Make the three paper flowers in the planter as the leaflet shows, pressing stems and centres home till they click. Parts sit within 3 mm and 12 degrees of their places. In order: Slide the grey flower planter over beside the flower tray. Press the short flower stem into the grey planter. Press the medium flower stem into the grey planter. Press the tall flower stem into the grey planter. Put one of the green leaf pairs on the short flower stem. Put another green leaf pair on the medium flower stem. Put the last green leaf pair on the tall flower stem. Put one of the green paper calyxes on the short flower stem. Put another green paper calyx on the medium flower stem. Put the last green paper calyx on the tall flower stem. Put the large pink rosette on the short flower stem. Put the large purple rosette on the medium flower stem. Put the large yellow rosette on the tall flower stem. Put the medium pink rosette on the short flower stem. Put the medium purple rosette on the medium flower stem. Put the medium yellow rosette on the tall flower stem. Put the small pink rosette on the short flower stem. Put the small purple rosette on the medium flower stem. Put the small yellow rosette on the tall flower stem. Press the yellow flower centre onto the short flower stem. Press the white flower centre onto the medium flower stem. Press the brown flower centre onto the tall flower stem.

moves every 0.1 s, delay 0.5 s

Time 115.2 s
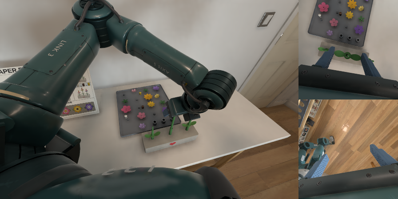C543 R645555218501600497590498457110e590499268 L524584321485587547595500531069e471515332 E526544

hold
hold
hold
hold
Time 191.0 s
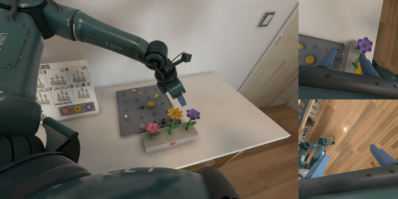C543 R645555218501600497590498457110e590499268 L531582340547587513528499404059e432511330 E526544

L479546531
L484546523
L490542516
L495532508
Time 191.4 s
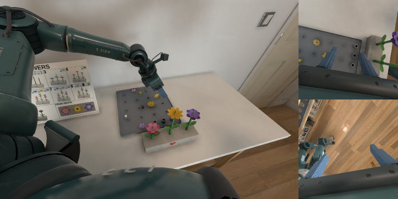C543 R645554218500600497590498457110e590499268 L516592360547587513528499404059e422521329 E526544

L498521503
L499509501
L500502500
L500500500
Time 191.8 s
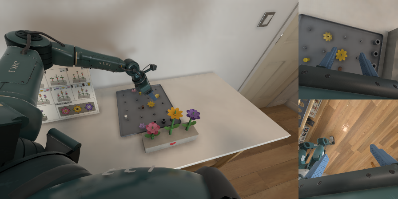C543 R645554218501600497590498457110e590499268 L507612374547587513528499404059e421533331 E526544

hold
L500501500
L500506500
L501511500
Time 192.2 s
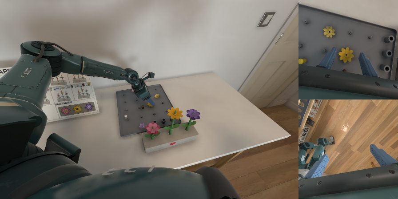C543 R645554218501600497590498457110e590499268 L505622376547587513528499404059e423538332 E526544

L501512500
L500511501e505503502
L500509501
L500507500
L500505500
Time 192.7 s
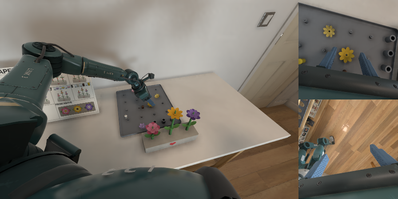C543 R645554218501600497590498457110e590499268 L505624376547587513528499404059e424539332 E526544

L500503500
hold
hold
L500500500501500500484
